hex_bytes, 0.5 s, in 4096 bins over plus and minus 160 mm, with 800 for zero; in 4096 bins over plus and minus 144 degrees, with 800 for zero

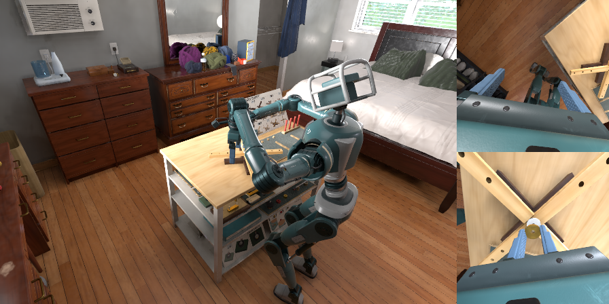R 141 859 1368, 0 100 0, -93 0 38, 29. L 45 591 891, 0 100 0, 23 0 97, 110. Base. Camera 978, 1 55 83, 100 -3 0

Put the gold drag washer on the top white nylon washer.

80C81F862800800800FFA800800800800800800000800800800
